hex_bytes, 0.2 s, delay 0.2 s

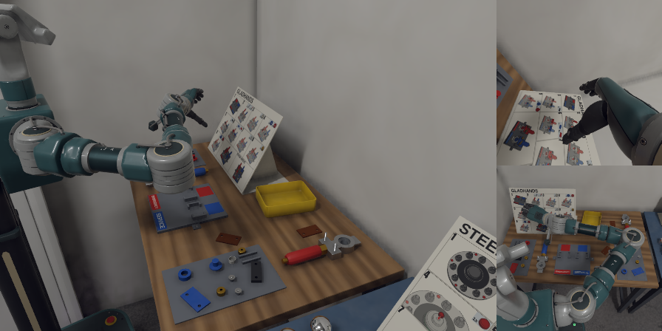R -176 403 1199, 52 62 59, -33 -49 81, 96, tips 15 -12 123, 21 106 124, 4 106 125, -13 107 122, -28 104 102. Base. Camera 1530, 0 46 89, 100 1 0

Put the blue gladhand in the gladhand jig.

96E6BB8BBA3A9CE951000800800800800800800800800800800800800800800800800800800
